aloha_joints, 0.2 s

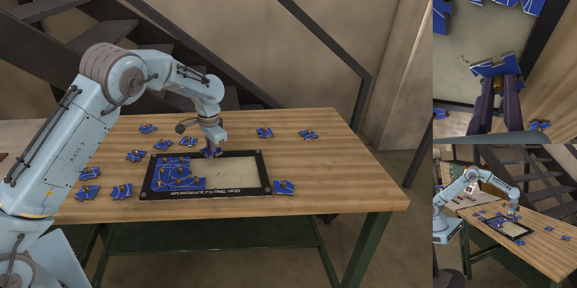R joints -5 45 10 79 -26 66 10, 656 114 76, 1 1 -100, 21 98 1, 13. Torso joints 521. Base. Camera 178 -485 594, 54 63 -56, 75 -66 -3
[-0.091, 0.788, 0.167, 1.371, -0.452, 1.157, 0.176, 0.18, 0.521, 0.000, 0.000, 0.000]

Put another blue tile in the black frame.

[-0.137, 0.695, 0.083, 1.551, -0.344, 1.050, 0.524, 0.01, 0.521, 0.000, 0.000, 0.000]
